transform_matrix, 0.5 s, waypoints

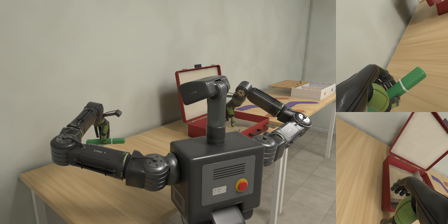R 458 -339 180, -1 0 -100, 100 0 -1, 72, tips 15 4 125, 20 91 126, 4 90 125, -13 91 122, -27 92 108. L 571 298 140, 8 -3 -100, -95 31 -8, 25, tips 16 -27 124, 21 -67 125, 4 -66 125, -13 -66 121, -27 -63 109. Base. Camera -739 462 628, 90 -34 -26, -36 -93 -2
right matrix: 0.003 1.000 -0.006 0.458 1.000 -0.003 0.001 -0.339 0.001 -0.006 -1.000 0.180; gripper: 0.072; thumb: 0.015 0.004 0.125; index: 0.020 0.091 0.126; middle: 0.004 0.090 0.125; ring: -0.013 0.091 0.122; little: -0.027 0.092 0.108
left matrix: -0.309 -0.948 0.079 0.571 -0.951 0.307 -0.029 0.298 0.003 -0.084 -0.996 0.140; gripper: 0.025; thumb: 0.016 -0.027 0.124; index: 0.021 -0.067 0.125; middle: 0.004 -0.066 0.125; ring: -0.013 -0.066 0.121; little: -0.027 -0.063 0.109
base: 0.000 0.000 0.000

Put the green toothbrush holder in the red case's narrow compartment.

right thumb: 0.015 0.004 0.124; ring: -0.013 0.092 0.121
left matrix: -0.573 -0.817 0.066 0.544 -0.819 0.571 -0.052 0.189 0.005 -0.084 -0.996 0.148; gripper: 0.010; thumb: 0.015 -0.046 0.118; index: 0.021 -0.056 0.122; middle: 0.005 -0.059 0.122; ring: -0.012 -0.063 0.121
